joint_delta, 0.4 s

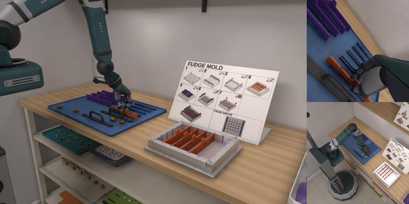R joints 14 49 123 -22 -17, 500 -107 888, -14 -14 -98, 99 -2 -14, 9, tips 15 35 125, 24 59 125, 6 59 126. Torso joints 780. Base. Camera -267 -925 1309, 73 60 -33, 63 -77 0

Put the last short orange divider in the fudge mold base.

R500503499498500491t500508500i500492500m500492500 B500500500
